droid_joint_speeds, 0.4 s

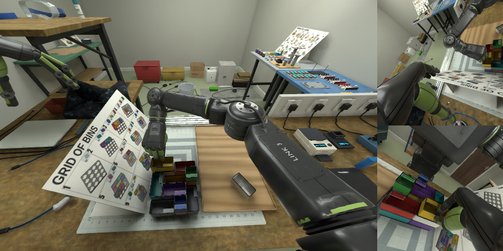R joints 88 -7 -94 55 134 -103 -106, 373 89 120, -16 -1 -99, -98 12 16, 0, tips 15 39 124, 17 52 126, 7 44 65, -10 42 57, -22 41 52. L joints 95 67 -42 96 108 -105 -7, 397 337 387, 0 0 -100, -69 72 0, 96, tips 15 12 123, 21 -106 124, 4 -106 125, -13 -107 122, -28 -104 102. Torso joints 469. Base. Camera 106 1 542, 72 -3 -69, -4 -100 0

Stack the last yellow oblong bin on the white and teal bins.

[-0.03, -0.01, -0.01, -0.03, -0.02, 0.00, -0.02, 1.00, 0.000, 0.000, 0.000, 0.000, 0.000, 0.000, 0.000, 0.000, 0.000, 0.000, 0.000, 0.000, 0.000, 0.000, 0.000, 0.00, 0.00, 0.00, 0.00, 0.00, 0.00, 0.00, 0.00, 0.000, 0.000, 0.000, 0.000, 0.000, 0.000, 0.000, 0.000, 0.000, 0.000, 0.000, 0.000, 0.000, 0.000, 0.000, 0.000, 0.000, 0.000, 0.000]
